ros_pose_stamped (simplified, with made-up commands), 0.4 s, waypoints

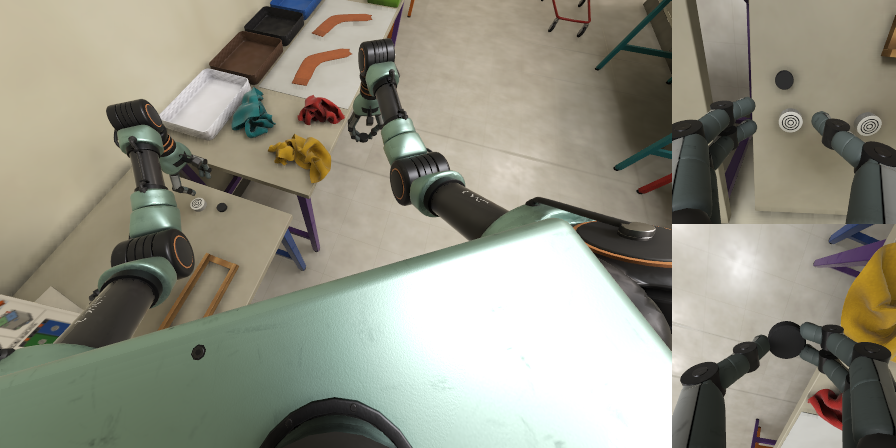R 643 -266 195, 0 0 -100, 26 97 0, 25, tips 0 -21 145, 12 22 146, -12 21 146. L 624 286 167, 0 -1 -100, -82 57 0, 51, tips 0 35 146, 12 -34 147, -12 -33 147. Base. Camera 113 -16 749, 40 -11 -91, -27 -96 0
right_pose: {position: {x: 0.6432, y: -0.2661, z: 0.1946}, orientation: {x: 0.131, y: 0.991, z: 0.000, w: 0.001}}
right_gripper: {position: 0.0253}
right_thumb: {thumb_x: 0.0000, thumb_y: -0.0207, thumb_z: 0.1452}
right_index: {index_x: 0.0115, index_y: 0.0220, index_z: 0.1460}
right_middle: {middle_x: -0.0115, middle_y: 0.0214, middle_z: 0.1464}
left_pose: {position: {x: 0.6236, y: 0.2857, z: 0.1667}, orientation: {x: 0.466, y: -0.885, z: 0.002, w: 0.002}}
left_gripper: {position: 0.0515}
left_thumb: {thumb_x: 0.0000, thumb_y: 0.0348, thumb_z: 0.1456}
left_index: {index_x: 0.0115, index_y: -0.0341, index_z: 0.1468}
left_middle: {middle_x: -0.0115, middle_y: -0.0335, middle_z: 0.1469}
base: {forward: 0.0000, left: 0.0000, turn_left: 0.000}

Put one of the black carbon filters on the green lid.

right_pose: {position: {x: 0.6431, y: -0.2663, z: 0.1948}, orientation: {x: 0.131, y: 0.991, z: 0.000, w: 0.000}}
right_gripper: {position: 0.0106}
right_thumb: {thumb_x: 0.0000, thumb_y: -0.0087, thumb_z: 0.1411}
right_index: {index_x: 0.0115, index_y: 0.0135, index_z: 0.1434}
right_middle: {middle_x: -0.0115, middle_y: 0.0114, middle_z: 0.1434}
left_pose: {position: {x: 0.6208, y: 0.2865, z: 0.0182}, orientation: {x: 0.465, y: -0.885, z: 0.003, w: 0.001}}
left_gripper: {position: 0.0516}
left_thumb: {thumb_x: 0.0000, thumb_y: 0.0349, thumb_z: 0.1456}
left_index: {index_x: 0.0115, index_y: -0.0334, index_z: 0.1469}
left_middle: {middle_x: -0.0115, middle_y: -0.0336, middle_z: 0.1468}
base: {forward: -0.0001, left: 0.0000, turn_left: -0.001}
